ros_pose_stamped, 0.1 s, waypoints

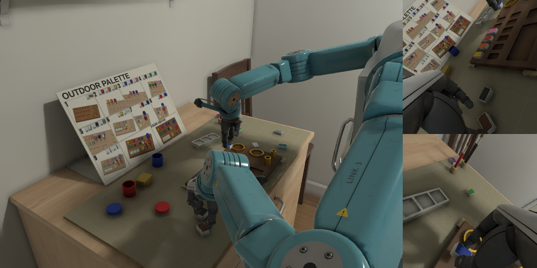R 502 -60 66, 6 10 -99, 2 -99 -10, 6, tips 15 31 124, 16 59 125, 7 45 64. L 385 278 56, 0 0 -100, -89 45 0, 25, tips 15 -19 124, 15 -75 125, 6 -44 74. Base. Camera 88 742 554, 49 -75 -45, -84 -55 0
right_pose: {position: {x: 0.5017, y: -0.0596, z: 0.0660}, orientation: {x: -0.998, y: -0.008, z: -0.030, w: 0.050}}
right_gripper: {position: 0.0062}
right_thumb: {thumb_x: 0.0153, thumb_y: 0.0307, thumb_z: 0.1241}
right_index: {index_x: 0.0163, index_y: 0.0588, index_z: 0.1254}
right_middle: {middle_x: 0.0065, middle_y: 0.0450, middle_z: 0.0636}
left_pose: {position: {x: 0.3854, y: 0.2777, z: 0.0560}, orientation: {x: 0.522, y: -0.853, z: -0.002, w: 0.000}}
left_gripper: {position: 0.0250}
left_thumb: {thumb_x: 0.0151, thumb_y: -0.0191, thumb_z: 0.1241}
left_index: {index_x: 0.0151, index_y: -0.0745, index_z: 0.1254}
left_middle: {middle_x: 0.0065, middle_y: -0.0438, middle_z: 0.0738}
base: {forward: 0.0000, left: 0.0000, turn_left: 0.000}

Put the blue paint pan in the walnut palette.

right_pose: {position: {x: 0.4920, y: -0.0285, z: 0.0507}, orientation: {x: -0.998, y: 0.001, z: -0.032, w: 0.053}}
right_gripper: {position: 0.0000}
right_thumb: {thumb_x: 0.0173, thumb_y: 0.0492, thumb_z: 0.1182}
right_index: {index_x: 0.0190, index_y: 0.0407, index_z: 0.1185}
right_middle: {middle_x: 0.0065, middle_y: 0.0449, middle_z: 0.0635}
left_pose: {position: {x: 0.3856, y: 0.2777, z: 0.0564}, orientation: {x: 0.523, y: -0.853, z: -0.002, w: 0.000}}
left_gripper: {position: 0.0257}
left_thumb: {thumb_x: 0.0152, thumb_y: -0.0185, thumb_z: 0.1242}
left_index: {index_x: 0.0151, index_y: -0.0748, index_z: 0.1253}
left_middle: {middle_x: 0.0065, middle_y: -0.0437, middle_z: 0.0736}
base: {forward: 0.0001, left: 0.0000, turn_left: 0.000}
